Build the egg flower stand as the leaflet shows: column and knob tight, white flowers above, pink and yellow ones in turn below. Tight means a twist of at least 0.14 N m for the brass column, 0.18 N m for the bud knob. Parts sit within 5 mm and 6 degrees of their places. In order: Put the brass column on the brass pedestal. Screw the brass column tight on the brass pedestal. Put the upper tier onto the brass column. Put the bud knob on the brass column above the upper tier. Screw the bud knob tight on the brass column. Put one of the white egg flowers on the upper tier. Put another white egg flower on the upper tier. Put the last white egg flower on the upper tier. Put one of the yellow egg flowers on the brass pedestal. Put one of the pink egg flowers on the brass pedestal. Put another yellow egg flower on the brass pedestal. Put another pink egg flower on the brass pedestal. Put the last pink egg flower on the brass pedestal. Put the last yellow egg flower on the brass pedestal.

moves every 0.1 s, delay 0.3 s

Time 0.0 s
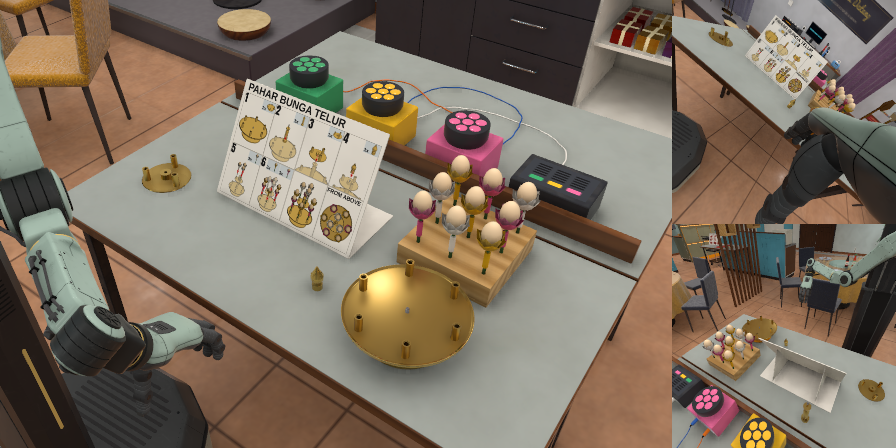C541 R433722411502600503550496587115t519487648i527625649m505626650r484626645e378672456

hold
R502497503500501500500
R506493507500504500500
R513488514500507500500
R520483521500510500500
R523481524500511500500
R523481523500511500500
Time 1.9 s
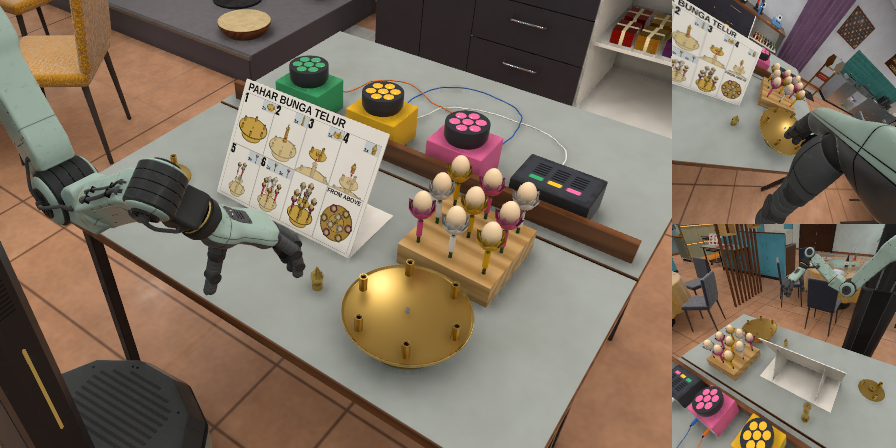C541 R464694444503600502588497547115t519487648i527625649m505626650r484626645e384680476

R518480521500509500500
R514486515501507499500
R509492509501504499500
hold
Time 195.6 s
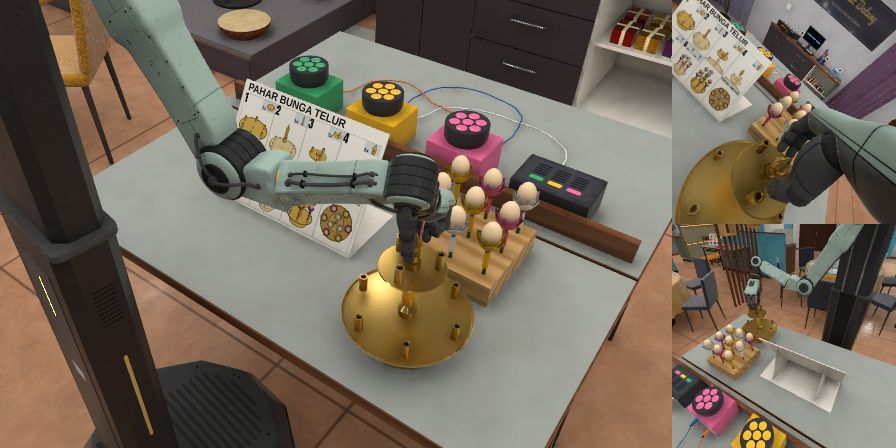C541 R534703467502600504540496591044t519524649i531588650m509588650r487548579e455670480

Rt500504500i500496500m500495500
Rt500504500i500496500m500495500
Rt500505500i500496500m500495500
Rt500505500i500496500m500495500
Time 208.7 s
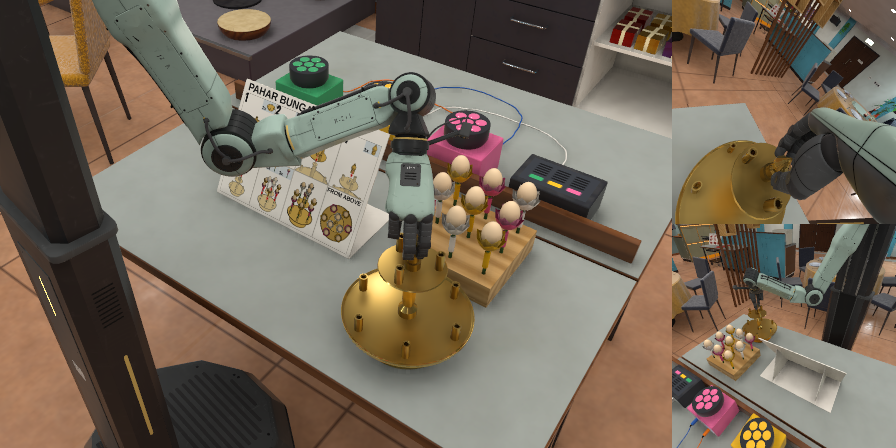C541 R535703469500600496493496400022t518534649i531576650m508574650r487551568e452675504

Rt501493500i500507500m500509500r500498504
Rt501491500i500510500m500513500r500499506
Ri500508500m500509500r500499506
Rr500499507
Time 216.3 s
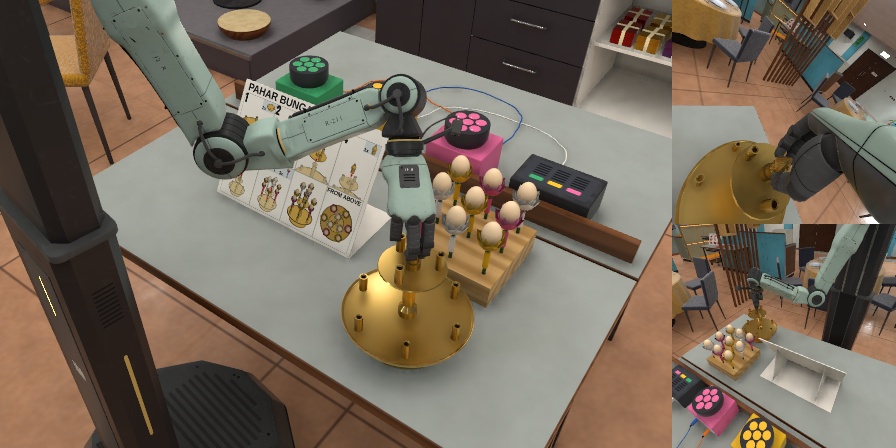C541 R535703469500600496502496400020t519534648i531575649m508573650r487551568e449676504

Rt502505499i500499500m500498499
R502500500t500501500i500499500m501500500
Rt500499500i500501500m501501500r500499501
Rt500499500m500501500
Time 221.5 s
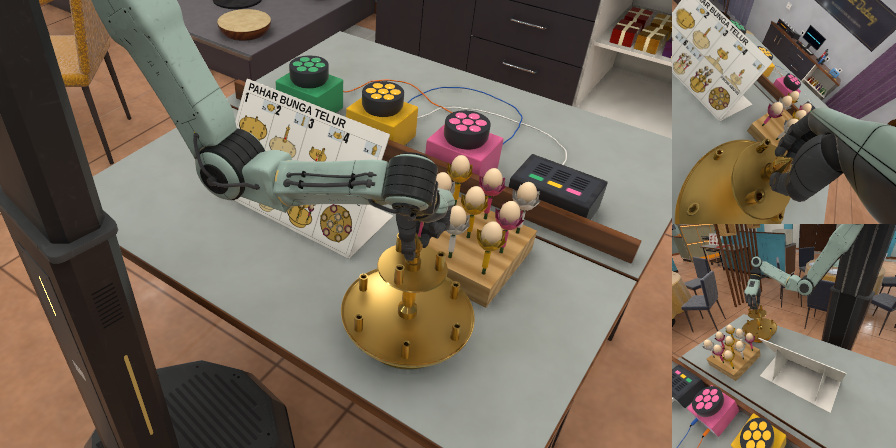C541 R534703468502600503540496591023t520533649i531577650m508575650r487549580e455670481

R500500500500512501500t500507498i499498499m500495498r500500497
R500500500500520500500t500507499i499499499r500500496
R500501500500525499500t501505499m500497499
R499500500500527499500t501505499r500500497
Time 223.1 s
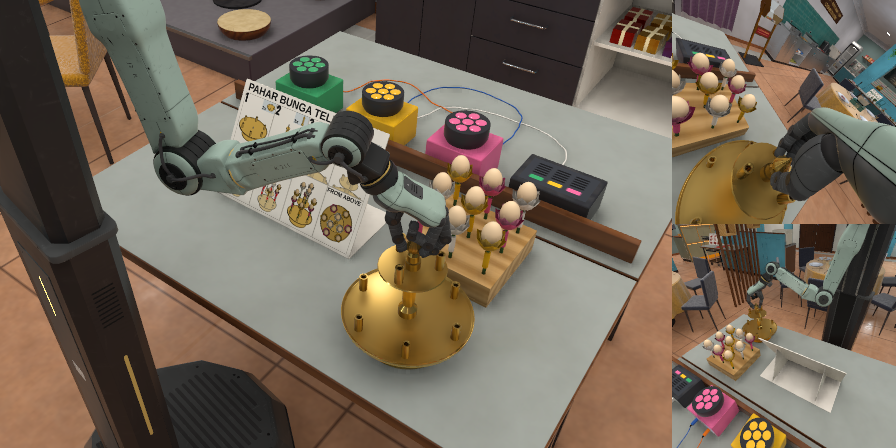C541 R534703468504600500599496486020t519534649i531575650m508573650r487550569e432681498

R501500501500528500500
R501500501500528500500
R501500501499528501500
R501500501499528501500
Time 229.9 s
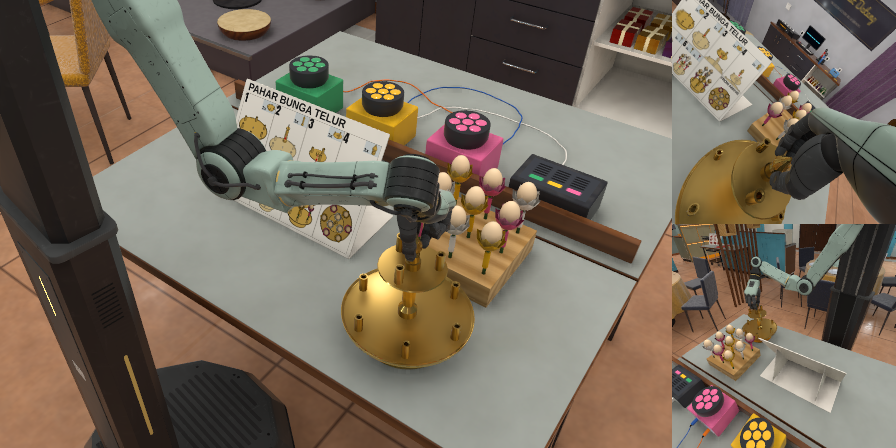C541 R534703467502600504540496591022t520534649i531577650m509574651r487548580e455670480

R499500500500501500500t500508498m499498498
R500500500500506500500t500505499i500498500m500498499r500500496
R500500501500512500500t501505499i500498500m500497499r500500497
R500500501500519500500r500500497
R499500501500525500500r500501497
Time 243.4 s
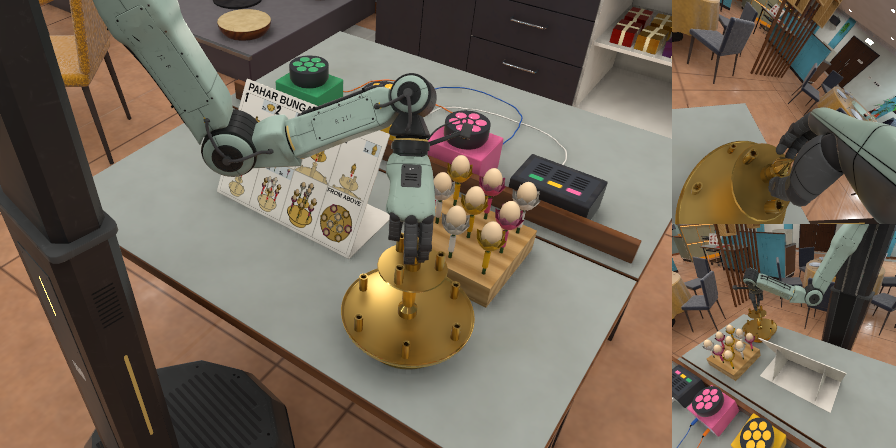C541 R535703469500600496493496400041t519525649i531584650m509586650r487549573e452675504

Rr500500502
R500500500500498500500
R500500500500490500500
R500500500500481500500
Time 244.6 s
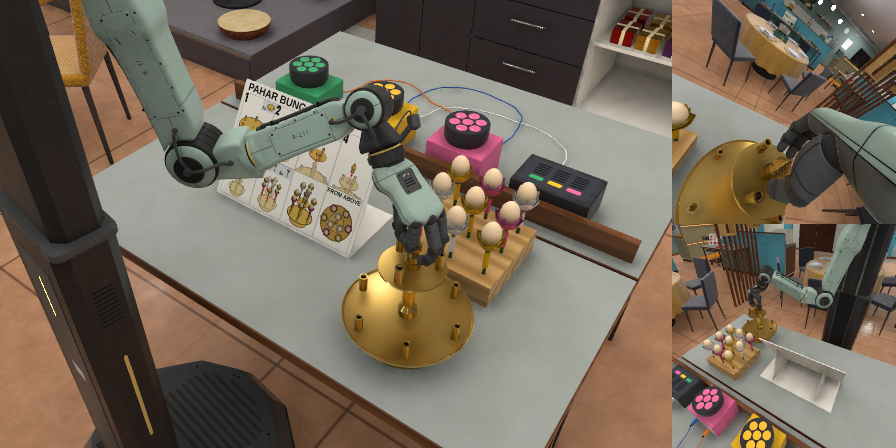C541 R534703469502600497567496426045t520524648i531588650m508588650r487548579e435680503

R500500499501466499500
R500500500501466500500
R500500500500466500500
R500500500500465500500
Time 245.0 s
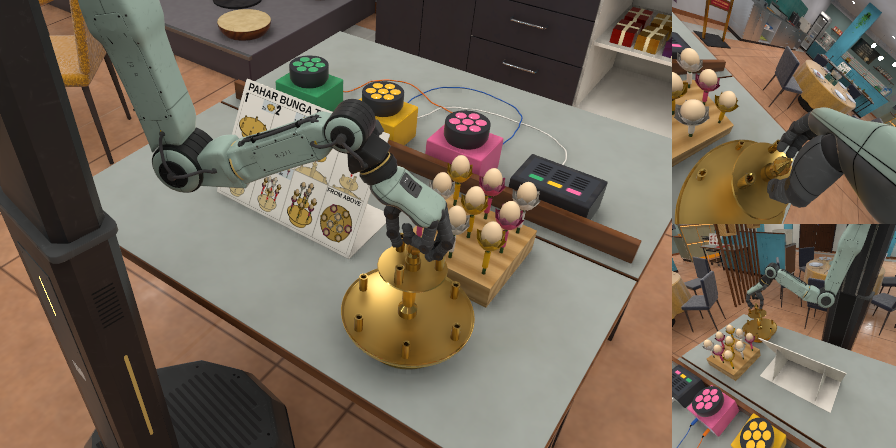C541 R534703469503600498595496469045t520524648i531588650m508588650r487548579e430681500

R500500500501464500500
R500500500501462500500
R500500499501461500500
R500500499501460501500
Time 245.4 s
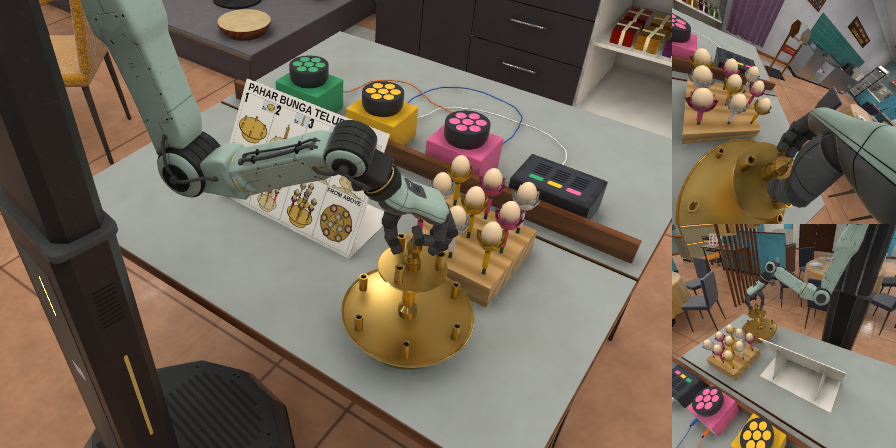C541 R534703469504600499598496522045t520524648i531588650m508588650r487548579e434680495

R501499499501459501500
R501499500501465501500
R500499500501474501500
R499499501500485501500
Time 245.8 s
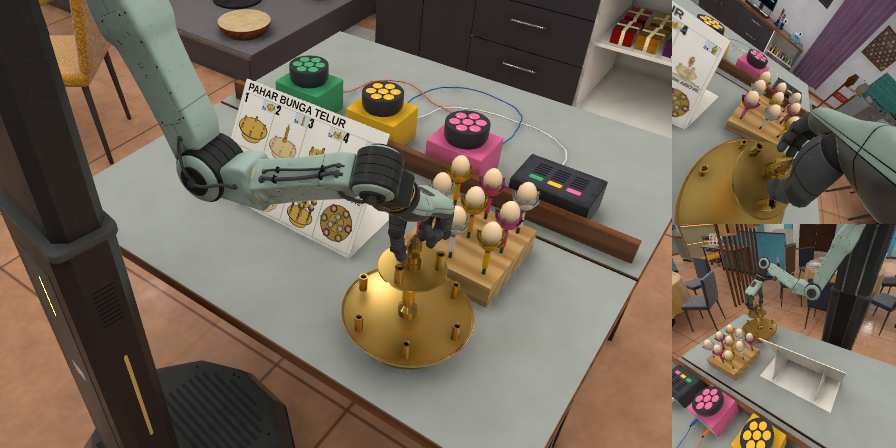C541 R534704468503600502568496573045t520524648i531588650m508588650r487548579e445676487

hold
R500500501500499500500
R500500500
hold
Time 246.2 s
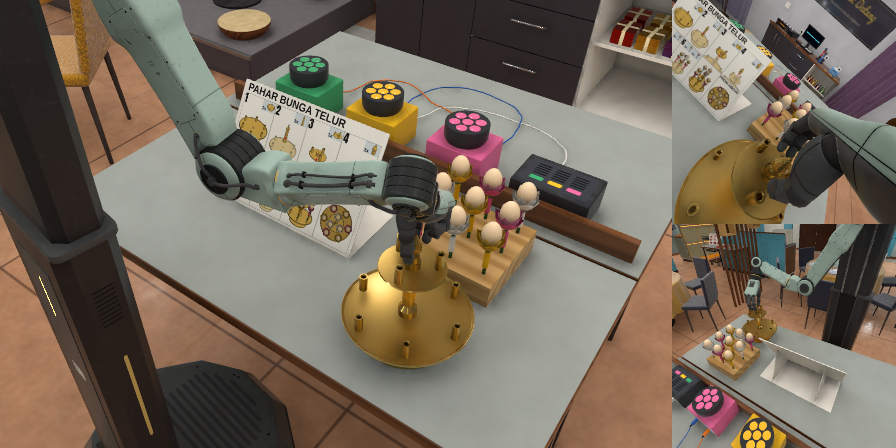C541 R534703468502600503540496591045t520524648i531588650m508588650r487548579e455670481

Rm500499500
Rt500504500i500497500m500496500
Rt500505500i500496500m500495500
Ri500496500m500495500
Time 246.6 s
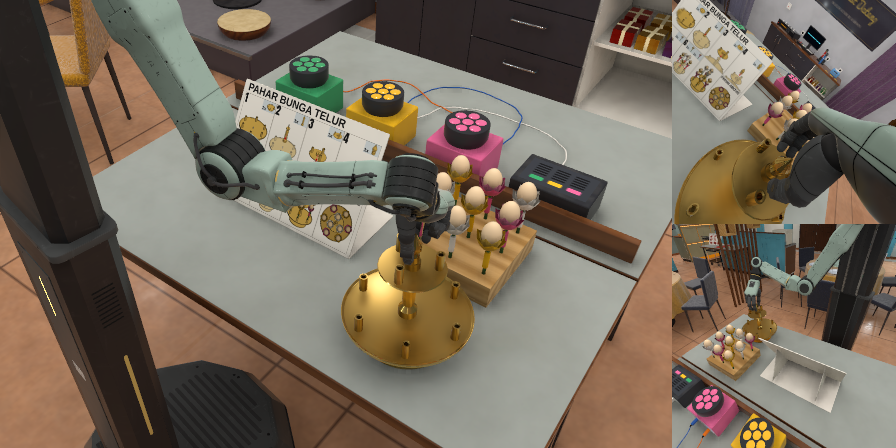C541 R534703468502600503540496592045t520524648i531588650m508588650r487548579e455670481

Rt500504500i500496500m500495500
Rt500503500i500496500m500495500
Rt500503500i500496500m500495500
Rt500504500i500496500m500495500
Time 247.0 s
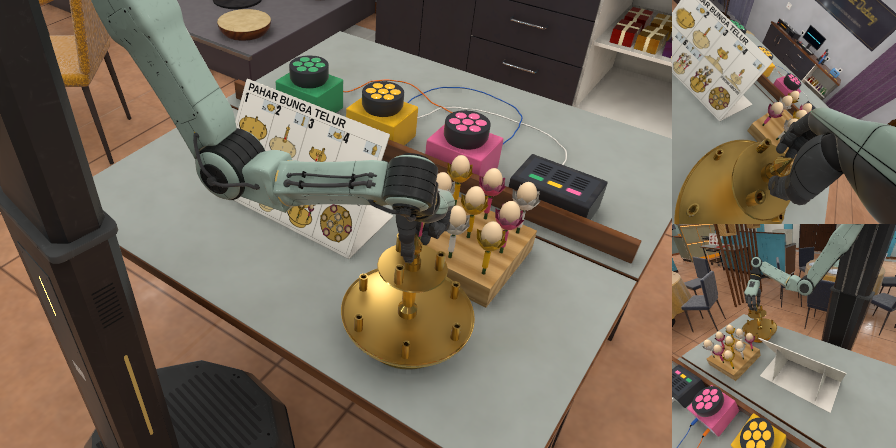C541 R534703468502600503540496591036t520528648i531584650m508583650r487548579e455670481

Ri500496500m500495500
Rt500504500i500496500m500495500
Rt500504500i500496500m500495500
Rt500499500i500496500m500499500
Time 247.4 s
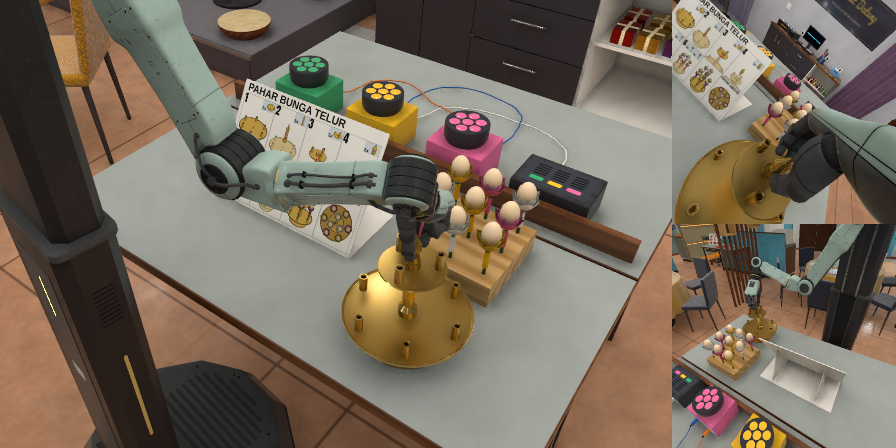C541 R534703468502600503540496591027t520532649i531580650m508577650r487548579e455670481

Ri500496500
Ri500495500
Rt500507499i499498500m499496499
Rt501514497i499496498m499492497r500500497
Rt501517496i498495498m499492497r500500496
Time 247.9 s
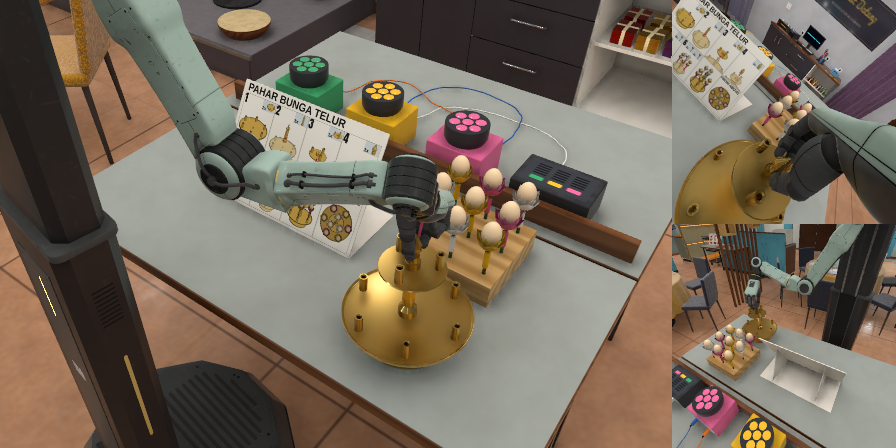C541 R534703468502600503540496591023t520532649i531574650m508574650r487548579e455670481

Rt501515496
Ri499493498m500492497r500500497
Rr500500497
Rr500500497
Rr500501497
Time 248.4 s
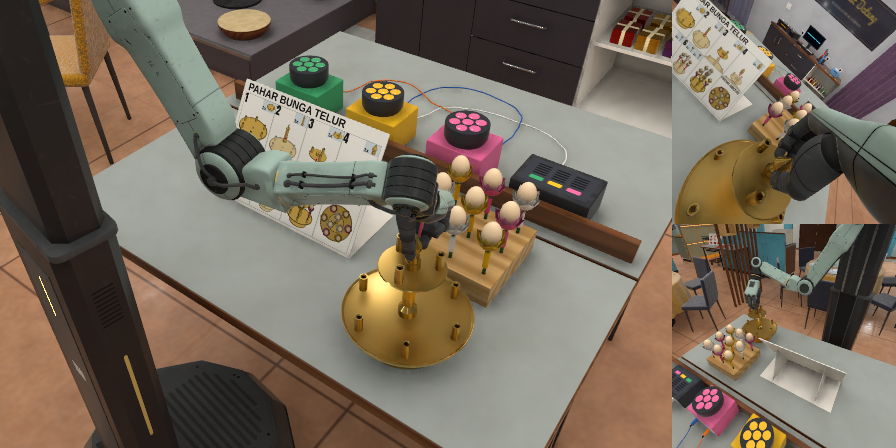C541 R534703468502600503540496591019t520535648i530574650m508573650r487549576e455670481

Rr500501497
hold
R500500500500503500500r500501497
R500500500500507500500
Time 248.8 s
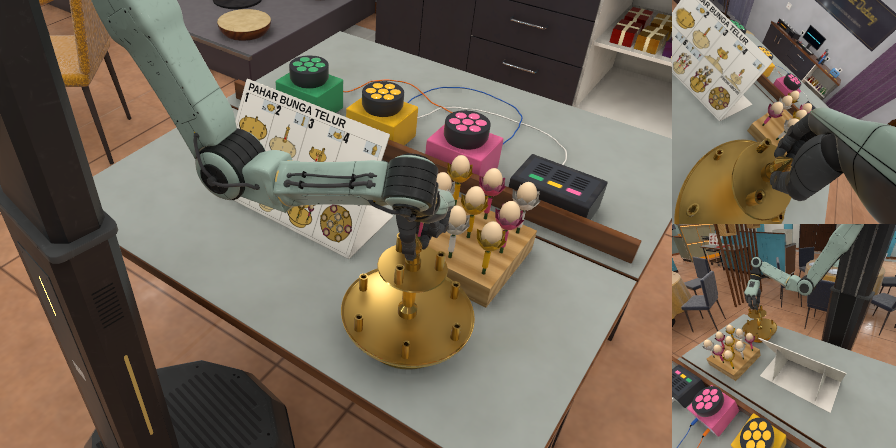C541 R534703468502600503540496591019t520535648i531574650m508573650r487549572e455670481

R499500500500511500500
R499500499500515500500r500501498
R499500499500518500500
R499500500500519500500
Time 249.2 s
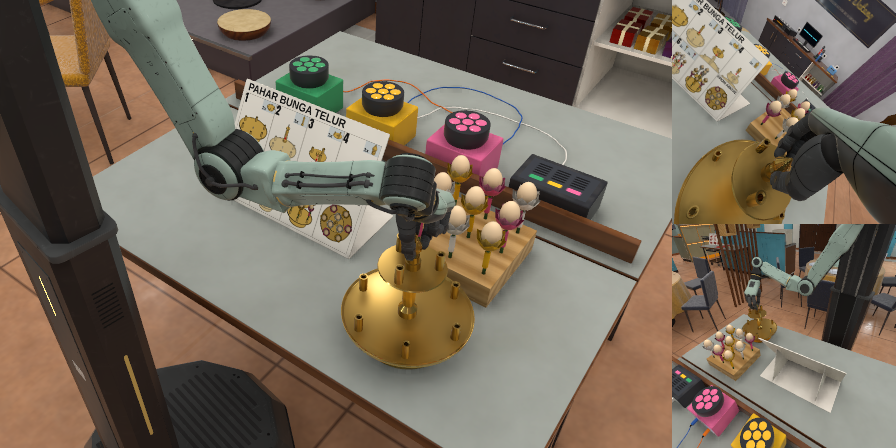C541 R534703468502600503545496589019t520535648i531574650m508573650r487550569e454671481

R499499500500518500500t501515496m500491496
R499499500500518500500t501518495i498492497m500490496
R499499500500515500500t502520494i498490497m499489495
R499499500500512500500
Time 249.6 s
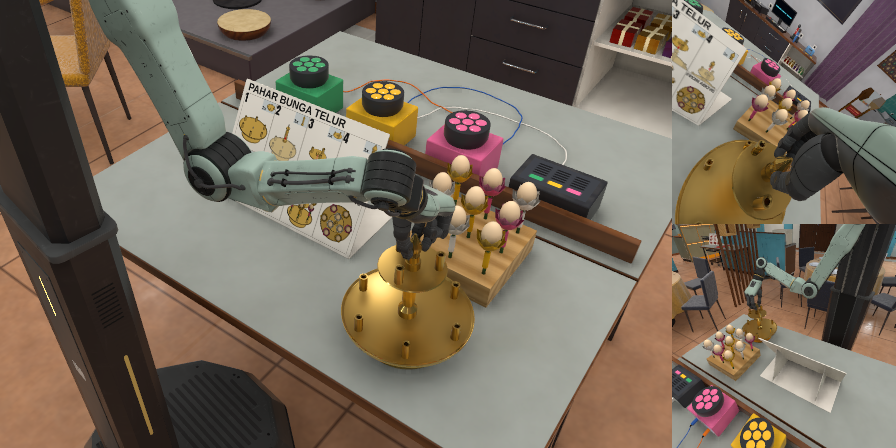C541 R534703468503600503566496575019t519535648i531574650m508573650r487551567e448674485

R499499500500507500500
hold
hold
hold
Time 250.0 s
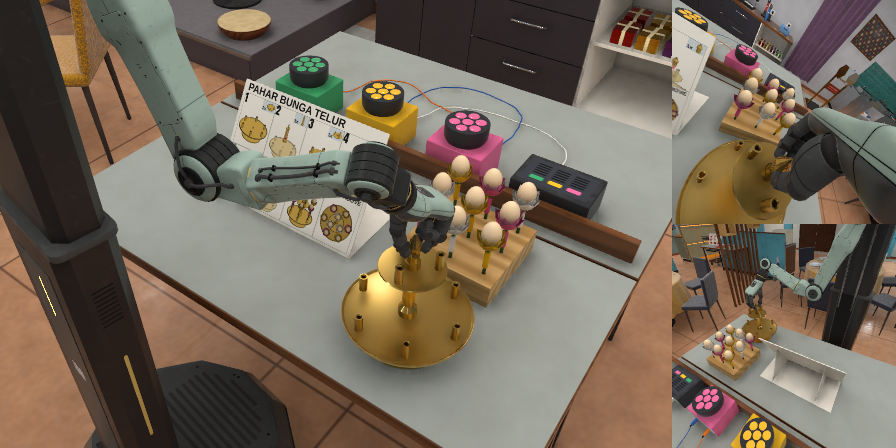C541 R534703468503600503581496558019t519535648i531574650m508573650r487551567e443677488

Rt501516496i499492497m500491496r500501500
Rt501513497i499493498m500492497
Rt501515496m500491496
Rt502517495i498492497m500490496
Rt502520494i498490497m500489495
R499499500500503500500
R499498500500507500500t502519495
R499498500500511500500t502518495i498491497
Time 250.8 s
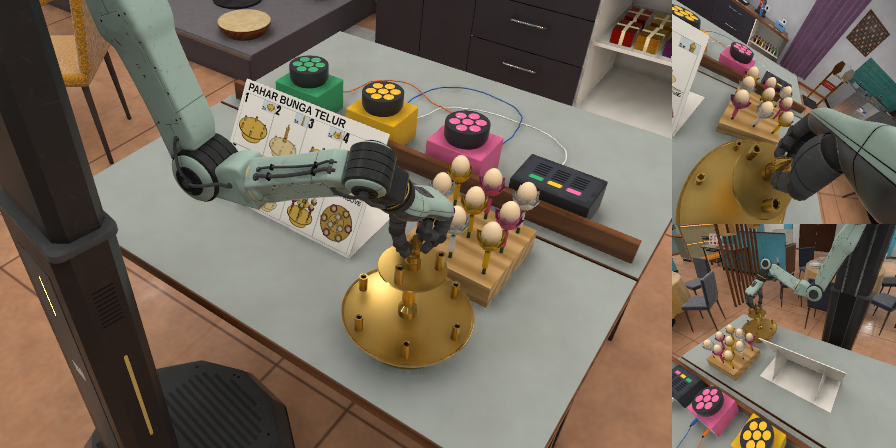C541 R534703468503600502583496556019t519535648i531574650m508573650r487552567e442677488

R499499500500516500500t502520494
R499499500499518500500t502517495m499490496
R499499500499518500500t502518495
R500499500500518499500t501517495i499491497
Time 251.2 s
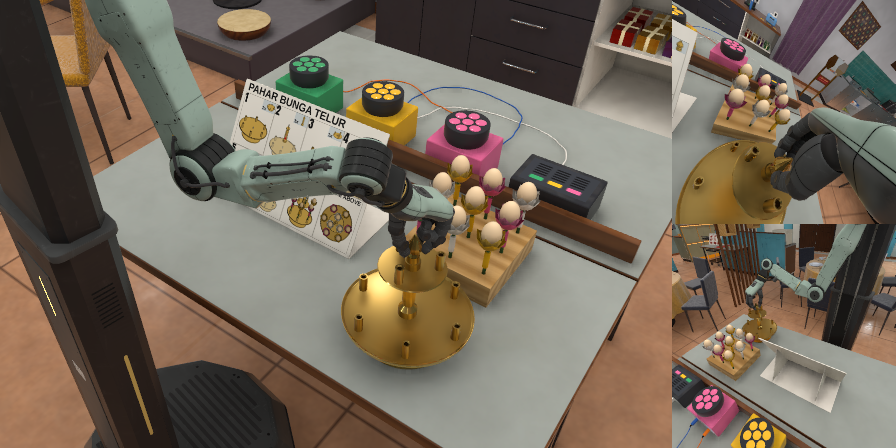C541 R534703468503600502588496548019t519535648i531574650m508573650r487552567e440678490

R500499500500518499500t502518495
R500499500500516500500t501514497i499493498m500492497
R500499501500512500500
R500499501499507500500
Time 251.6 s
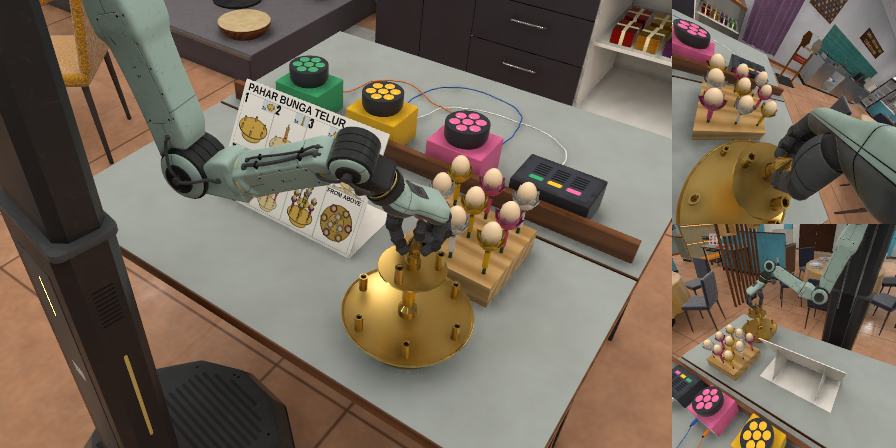C541 R534703468504600501597496523019t519535648i531574650m507573650r487552567e435680494

Rt502514496i499494498
hold
hold
hold
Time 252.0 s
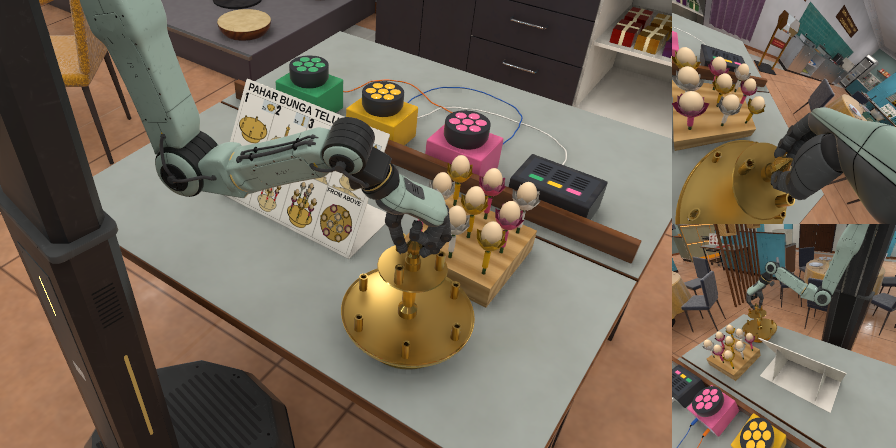C541 R534703468504600500600496504019t519535649i531574650m508573650r487552567e432681497

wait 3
R500499501
hold
Rt502515496m500491496
Rt503516496i498493498m500490496
Rt503518495i498492498
R500499501500503500500t503520494i498491497m500489495
R500499501500507500500
R499498501500511500500
R499498501500516500500t503521494
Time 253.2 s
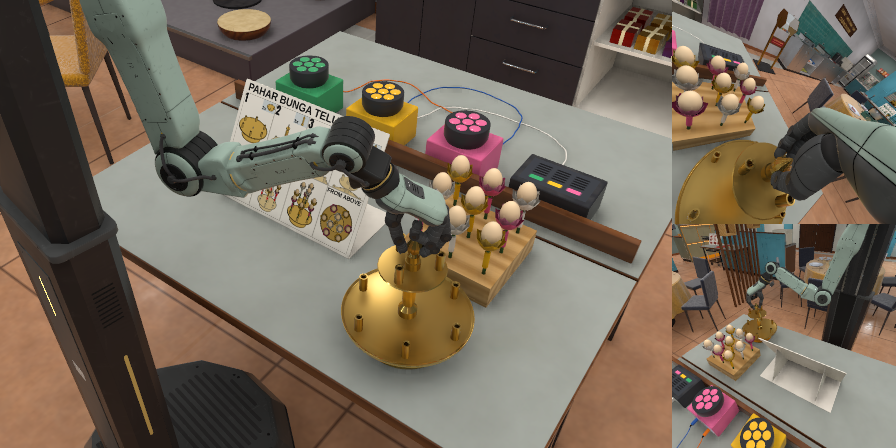C541 R534703469504600500600496504019t519535649i531573650m508573650r487552567e432681497

R500499501500518500500
R500499500500518499500
R499499500500519499500
R499499500500519500500
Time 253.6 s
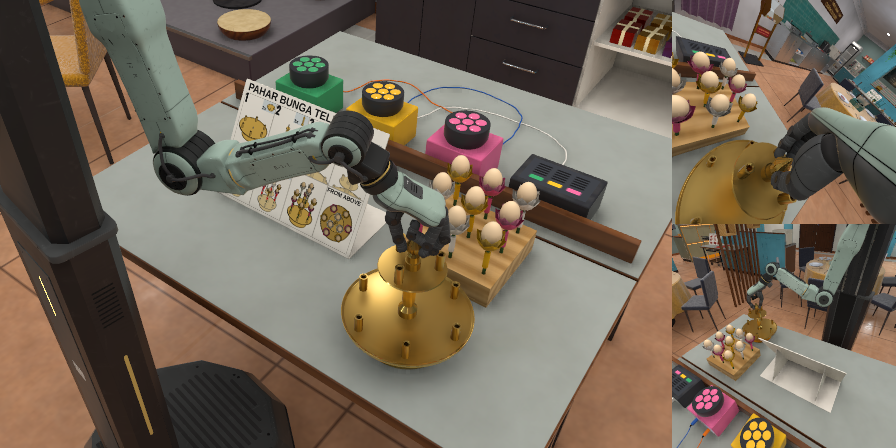C541 R534703469504600499599496488019t518535649i531573650m508573650r487552567e431681498

R500499501500516500500
R500499501500512500500t504519494
R500499500500507500500i499492497
Rt505520494m499488495
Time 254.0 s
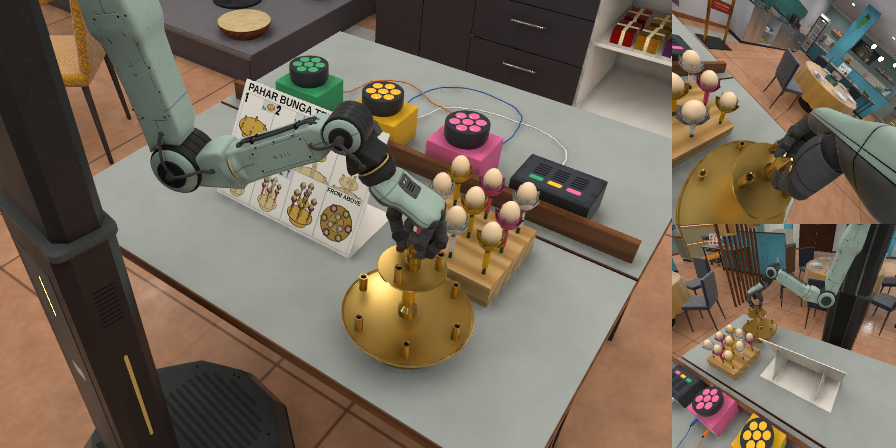C541 R534703469504600498592496461019t518535649i531573650m508573650r487552567e429681501

hold
hold
hold
R500499501500504500500
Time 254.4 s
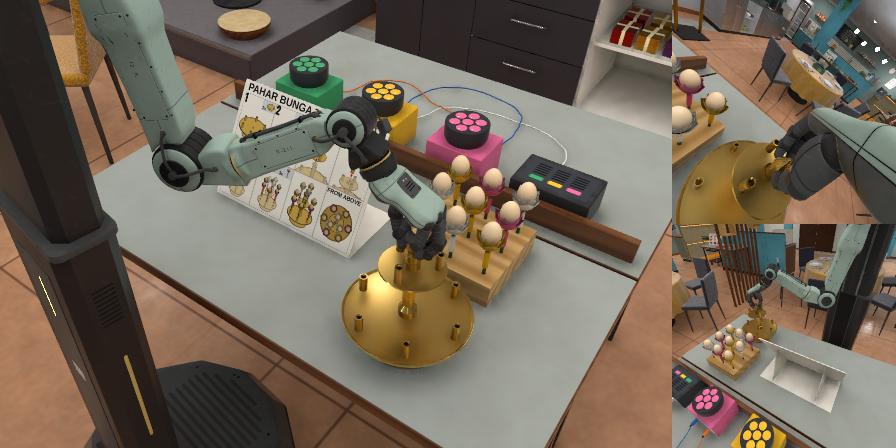C541 R534703469504600498587496451018t518535649i531573649m508573650r487552567e430681501

R500499501500509500500
R500499500500513500500
R500499500500517500500
R500499501499519500500
R500499501500519501500
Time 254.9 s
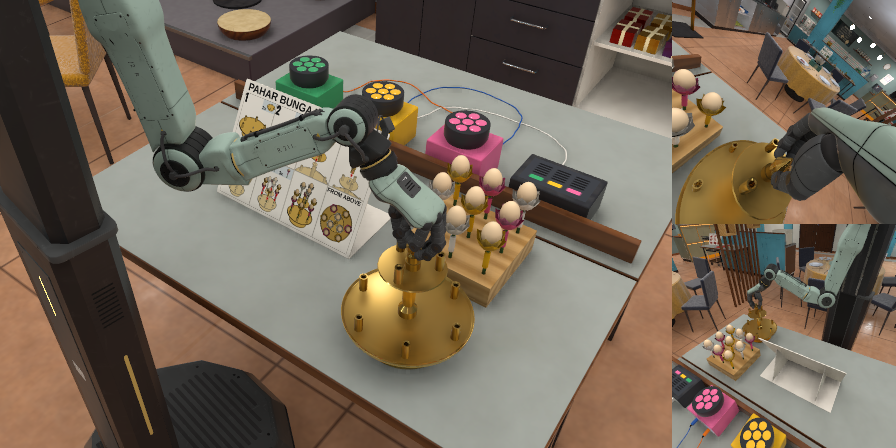C541 R534703469504600498584496445018t518535649i531573649m508573650r487552567e430681502

R500499500500518501500
R500499500500518500500t507520494m499487494
R500498501500515500500
R500498501500511500500
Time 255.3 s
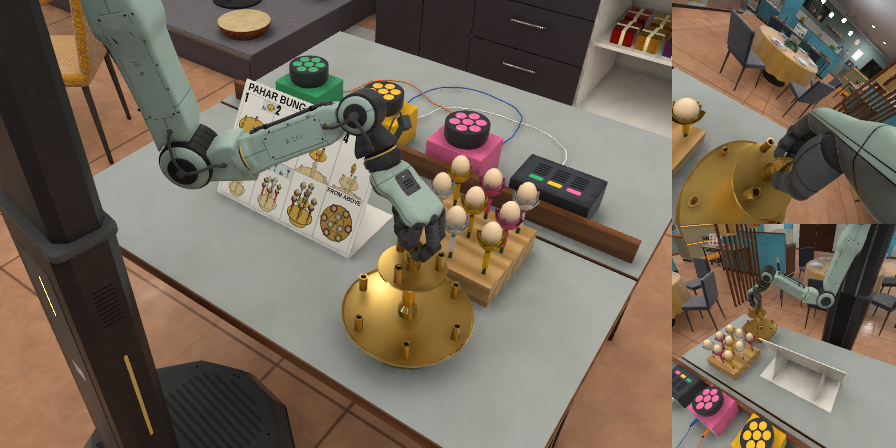C541 R534703469503600497566496425018t517535648i531573649m508573650r487552567e433681503

R500499500500506500500t509520494i498492498
hold
Rt510521494
hold
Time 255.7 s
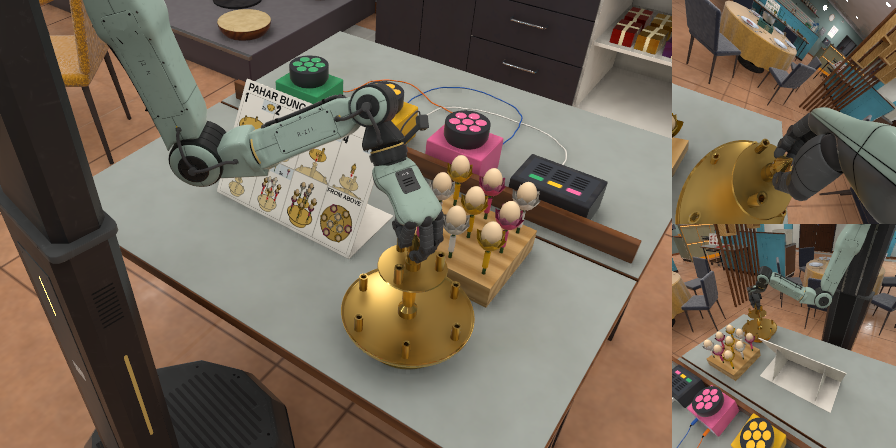C541 R535703469502600496549496413018t516536648i531573649m508573650r487552567e437680503

R501499501
Rt511521494
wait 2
R501499501500505500500
R501499501500509500500
R501498501500513501500t512521494i497491497
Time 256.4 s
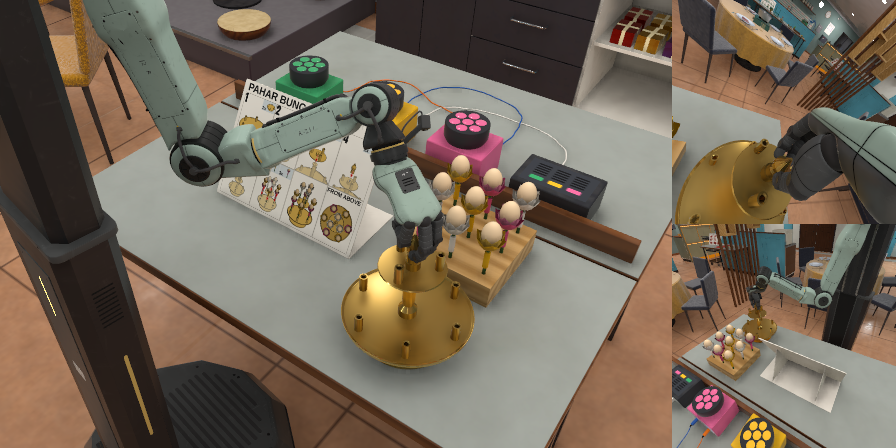C541 R535703469502600496548496412018t516536648i531573650m508572650r487552567e437680503

R501498501500517501500
R501498501500519500500
R500499500500519500500
R500499500500515500500
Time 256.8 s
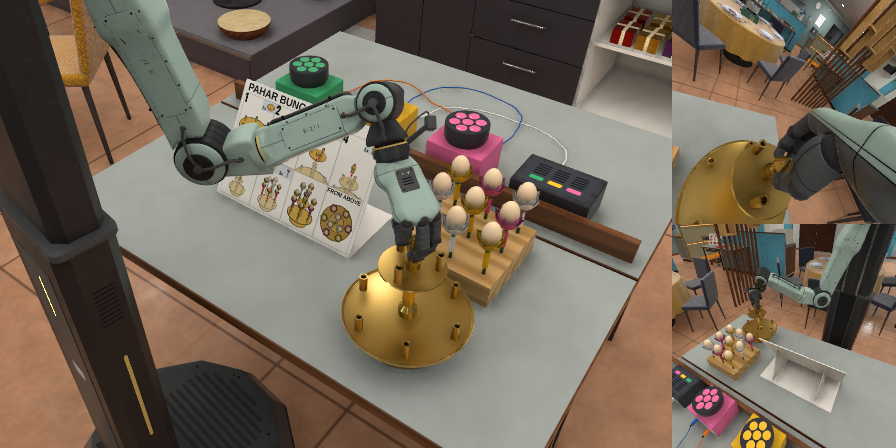C541 R535703469501600496537496407018t516536648i531573650m508572650r487552567e440679504

R499498501500511501500
Rt505520494
R498499501500502500500t500519494i499492497
R498499501500501500500
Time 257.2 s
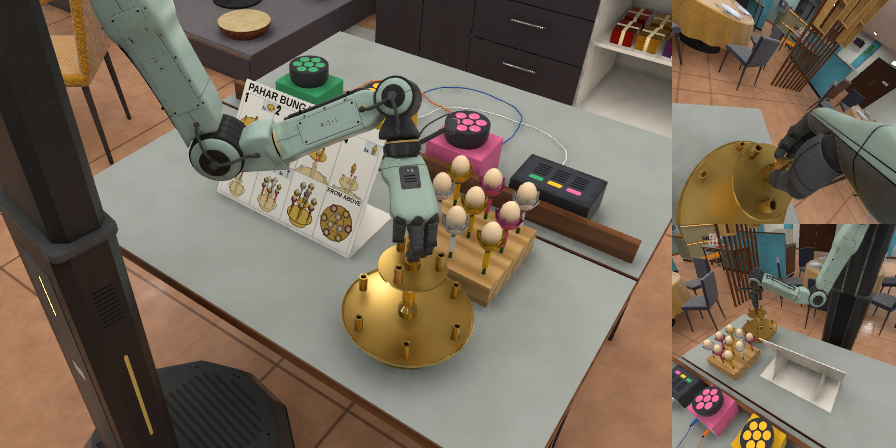C541 R535703469501600496513496401018t523536649i530573650m508574650r487552567e446677504

hold
Rt499518494i499493498m500485493
hold
Rt498518494
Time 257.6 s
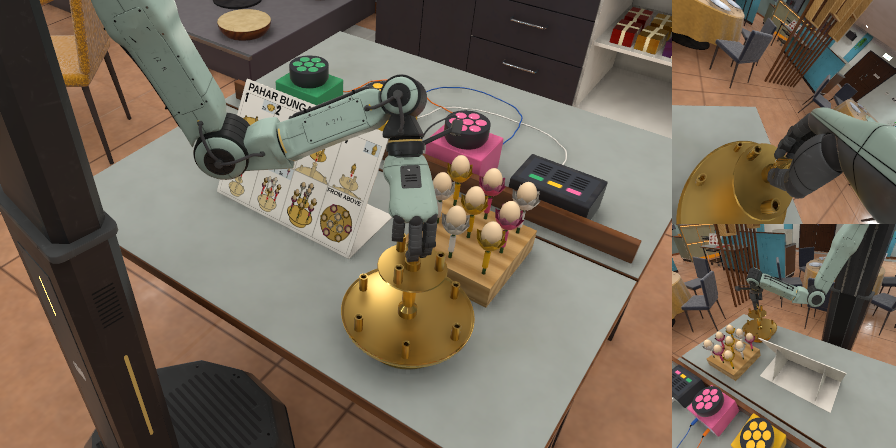C541 R535703469500600496508496400017t525537649i530572649m508574651r487552567e448676504

hold
Rt498514496i499495498m499489495
Rt499505499i500498500m500496499
Rt500499500i500501500m500501500
hold
Rt500499500i500501500
Rt500499500m500500499
Rt500497500i500502500m500502500
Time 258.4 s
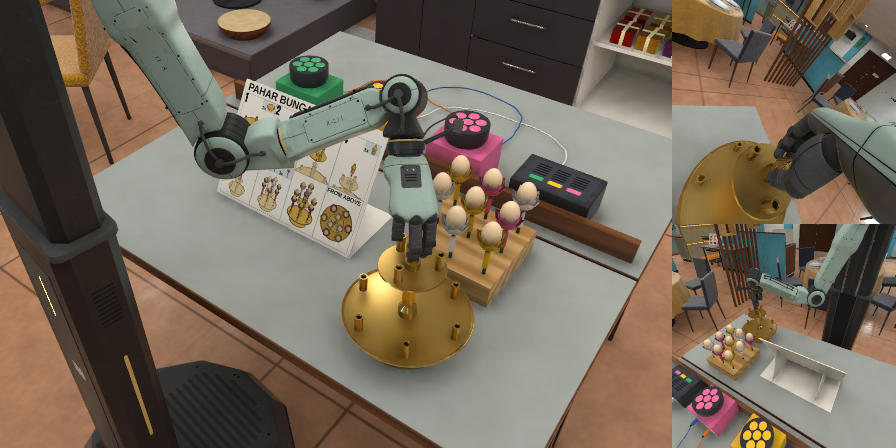C541 R535703469500600496507496400020t526535649i531573650m509576651r487552567e448676504

Rt498493500i499508500m500508499r500498504
Rt496491500i500513499m499511499r500497507
Rt495490500i499514500m499510499r500497508
Rt496494500i500508500r500498508
Rt498498500i500502500m500502500
Rt499500500r500500504
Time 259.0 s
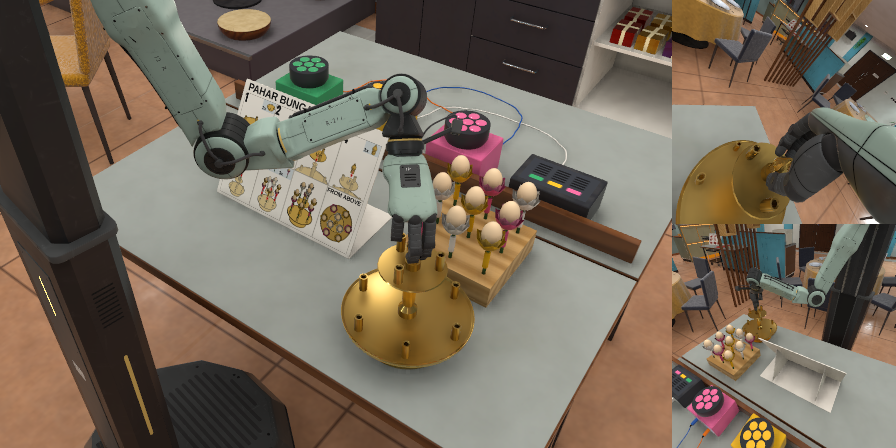C541 R535703469500600496507496400034t524529649i531581650m509583650r487550571e448676504

hold
Rt499500500
hold
hold
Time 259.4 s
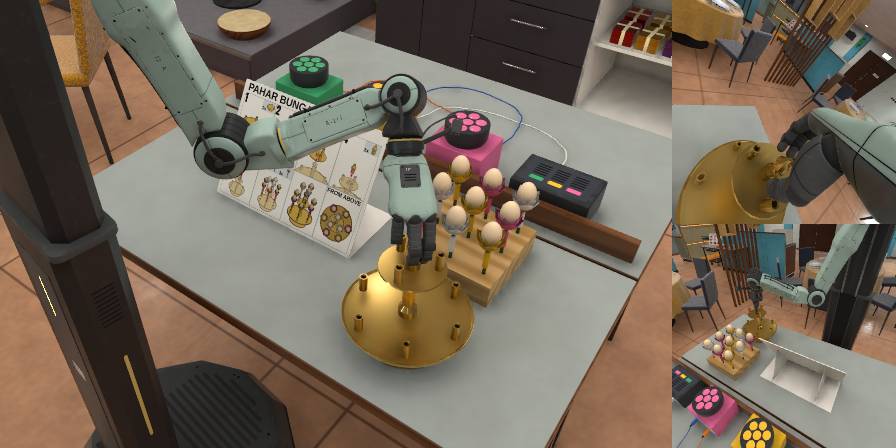C541 R535703469500600496507496400046t520524649i531589650m508589650r487548579e448676504

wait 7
R500500499
hold
hold
hold
R500500500500491500500
R501500500500481500500
R500500500500471500500
R499500500500464500500
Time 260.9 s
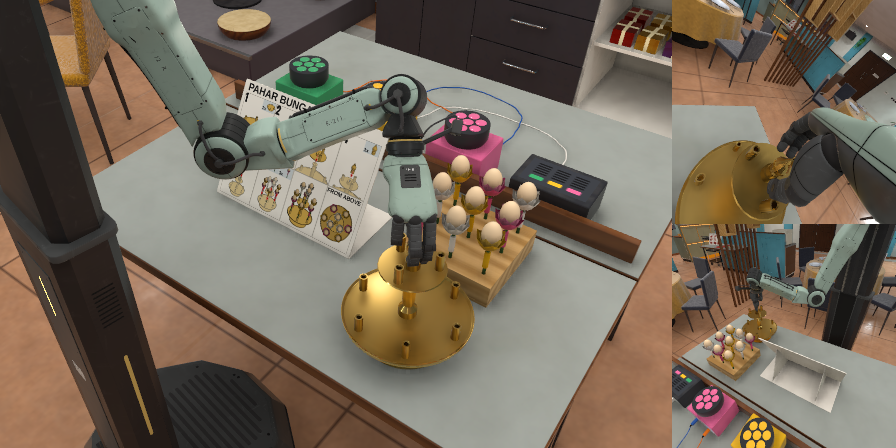C541 R535703469500600496507496400046t519523649i531589650m508589650r487549579e448676504

R498500500501462499500
R499500500501463499500
R499500500500464499500
R500500500500466499500
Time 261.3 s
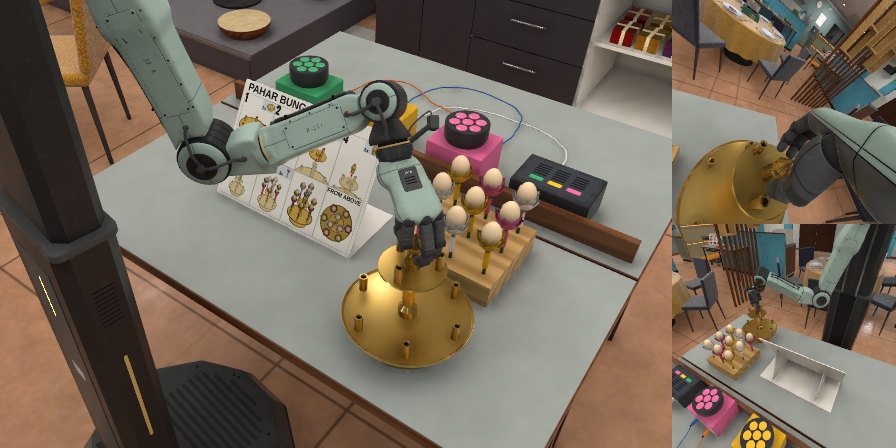C541 R535703469501600496547496412046t519523649i531589650m508589650r487549579e439679503

R500501500500468499500
R500500500500473499500
R499500500501481499500
R500500501501491500500
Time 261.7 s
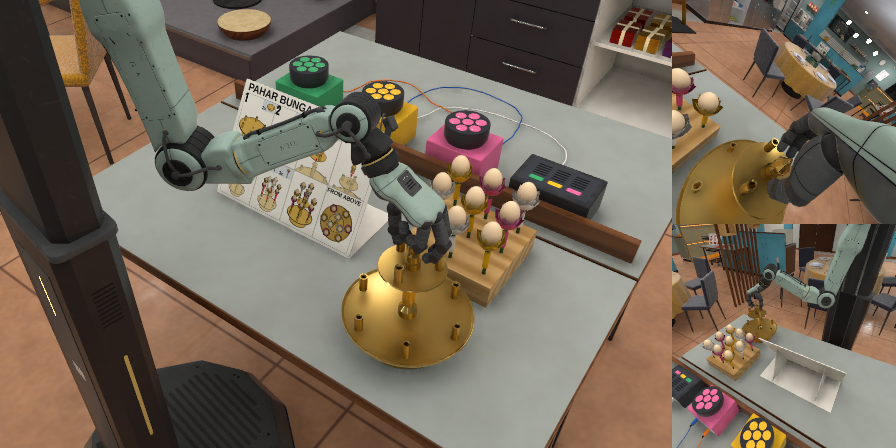C541 R534703469503600497586496449046t519523649i531589650m508589650r487549579e431681501

R500500501
hold
hold
Rt500503500i500498500m500497500
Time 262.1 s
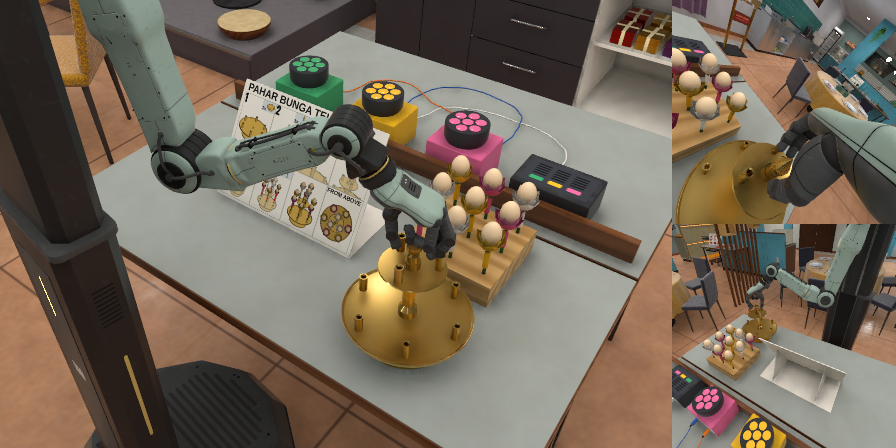C541 R534703469504600499597496476046t519523649i531589650m508589650r487549579e430681500

Rt500506500i500496500m500495500
Rm500495500
Rt500505500i500496500m500495500
Rt500504500i500496500m500495500
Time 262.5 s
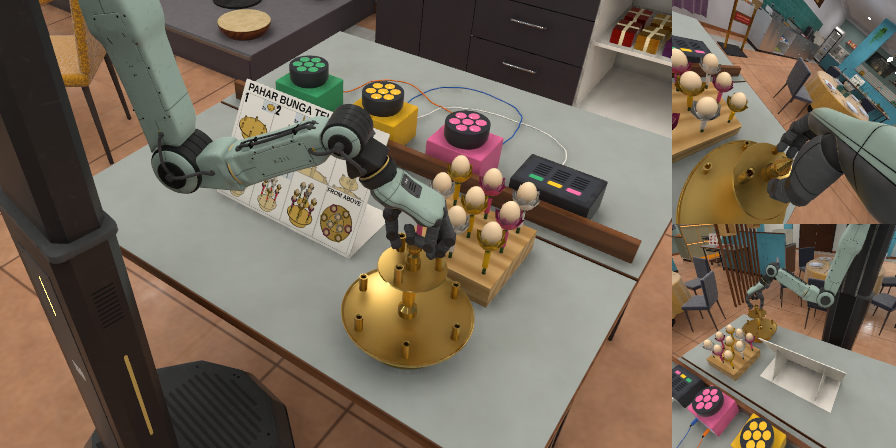C541 R534703469504600499597496476044t519525649i531588650m508588650r487549579e430681500

Rt500504500i500496500m500495500
Rt500504500i500496500m500495500
Rt500505500i500496500m500495500
Rt500505500i500496500m500495500
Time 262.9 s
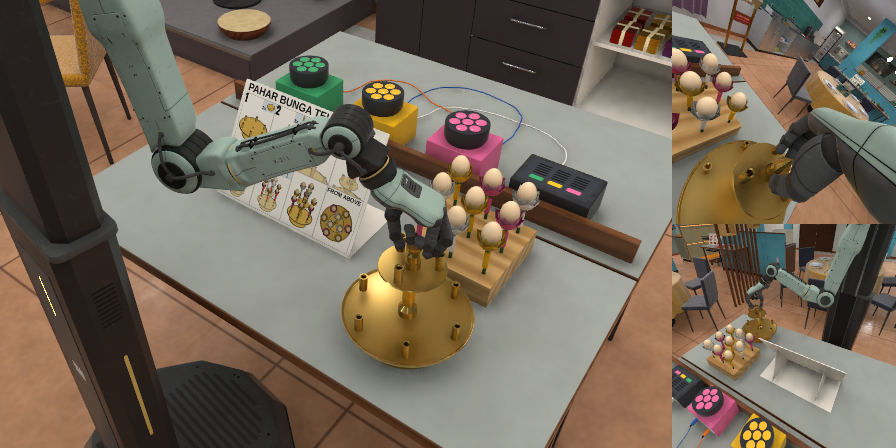C541 R534703469504600499597496476032t520531649i531582650m508581650r487549579e430681500

Rt499500500i500496500m500495500
Ri500496501m500500499
Rt500499499i500496500m500500499
Ri500495500
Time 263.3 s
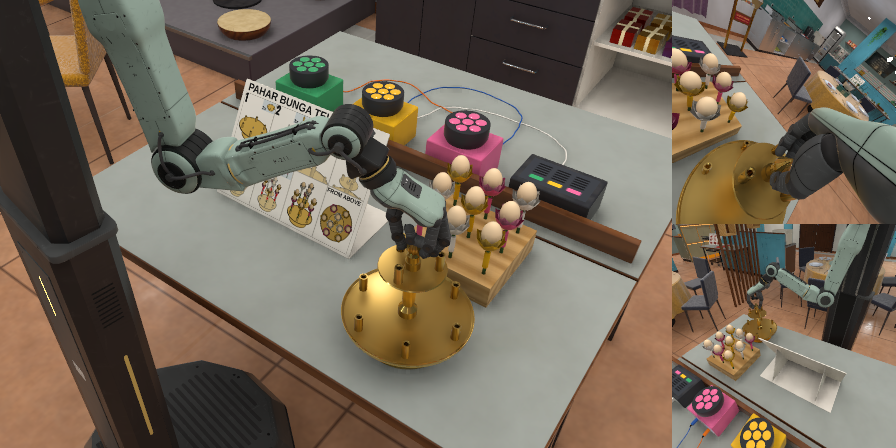C541 R534703469504600499597496476023t520534649i531578650m508576650r487549579e430681500

Ri500494499
Rt501510498i499495499m500496499r500500499
Rt502520495i498492497m500492497r500500496
Rt502523494i498491497m499491497
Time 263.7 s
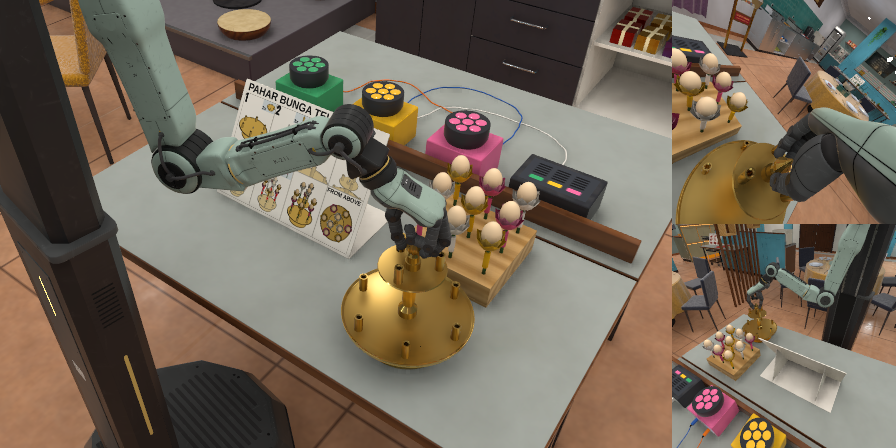C541 R534703469504600499597496476023t519533649i531574650m508576650r487549579e430681500

Rt502525492i498488496m499490496r500500496
Rr500500497
Rr500500497
Rr500500497
Rr500501497
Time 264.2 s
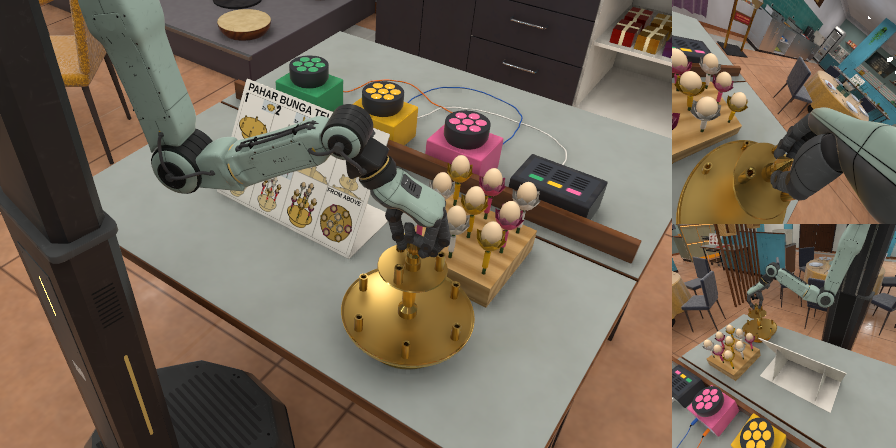C541 R534703469504600499597496476019t519536648i531573650m508575649r487549575e430681500

hold
Rt502523493r500501497
hold
hold
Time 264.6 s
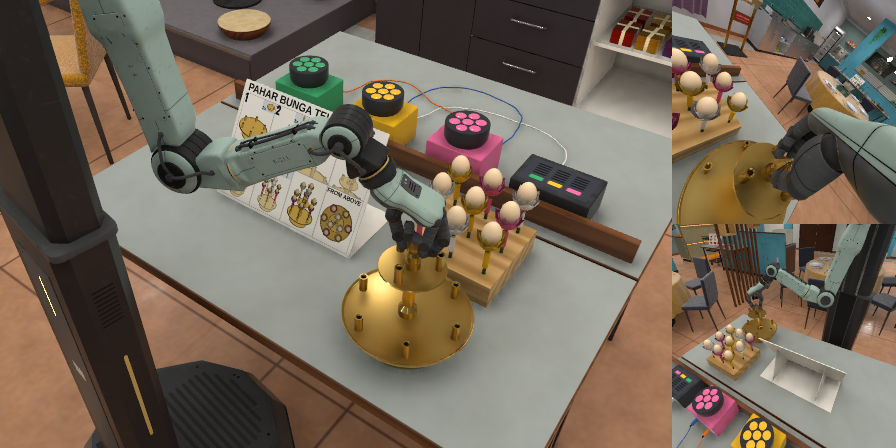C541 R534703469504600499597496476018t519536648i531573650m508575649r487549572e430681500

R500500499500503500500r500501498
R500499499500507500500
R500499499500511500500t502525491i497487495m500489495r500502499
R500499498500514500500t503528490i497485494m500488494
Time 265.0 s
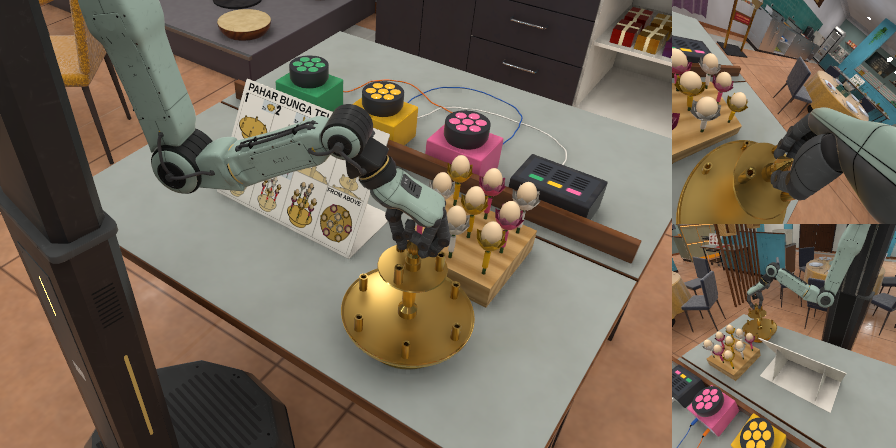C541 R534703469504600499597496476018t519536648i531573650m508575649r487550569e430681500

R500499498500513500500t505531488i497484493m500486493
R500498499499510500500t507533487m499485493
hold
R500498498500502500500
